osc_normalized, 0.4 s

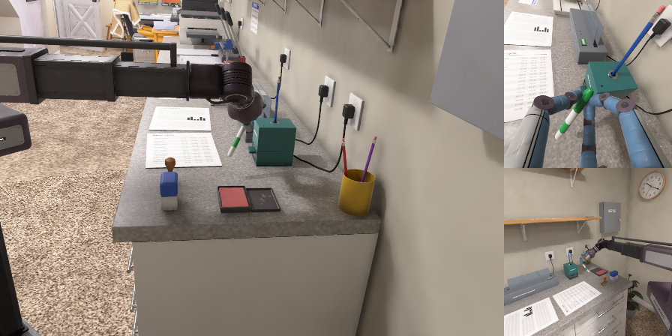R 469 647 1069, -36 74 -57, 93 27 -24, 10, tips 0 -18 147, 7 7 144, -8 7 143. Camera 1087 -228 1409, -51 75 -41, 81 59 6

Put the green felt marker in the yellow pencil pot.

[0.529, 0.039, 0.262, 0.317, 0.022, -0.133, 1.00, 0.000, 0.000, 0.000, 0.000, 0.000, 0.000, 0.000, 0.000, 0.000]
